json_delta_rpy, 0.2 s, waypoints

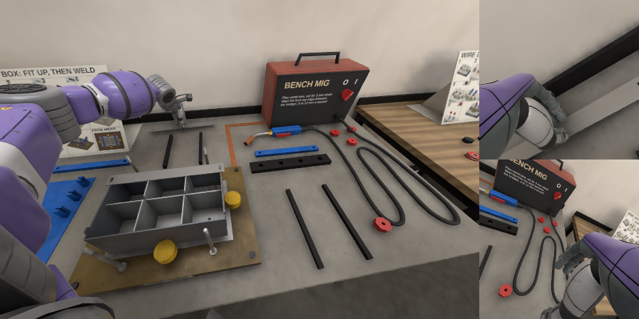R 491 -249 255, -1 0 -100, 96 29 -1, 63, tips 15 7 124, 23 86 126, 6 86 125, -10 40 66. L 574 582 25, 2 -2 -100, -72 -70 0, 14, tips 13 -36 124, 21 -63 125, 4 -67 126, -12 -58 122. Base. Camera 173 42 433, 60 36 -71, 52 -85 0

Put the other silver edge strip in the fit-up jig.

{"right": {"position": {"x": -0.4, "y": -0.3, "z": 0.1}, "thumb": {"thumb_x": 0.0, "thumb_y": 0.1, "thumb_z": 0.0}, "index": {"index_x": 0.0, "index_y": 0.2, "index_z": 0.0}, "middle": {"middle_x": 0.0, "middle_y": 0.2, "middle_z": 0.0}, "ring": {"ring_x": -0.5, "ring_y": -0.2, "ring_z": 0.0}}, "left": {"position": {"x": -4.4, "y": -19.7, "z": 33.2}, "rotation": {"roll": 0.2, "pitch": -0.2, "yaw": -1.8}, "grip": 0.00, "thumb": {"thumb_x": 5.4, "thumb_y": -29.4, "thumb_z": -14.2}, "index": {"index_x": -0.5, "index_y": 16.4, "index_z": -6.2}, "middle": {"middle_x": 0.2, "middle_y": 11.6, "middle_z": -4.6}, "ring": {"ring_x": 0.0, "ring_y": -0.1, "ring_z": 0.0}}, "base": {"forward": 0.1, "left": -0.2, "turn_left": 0.0}}
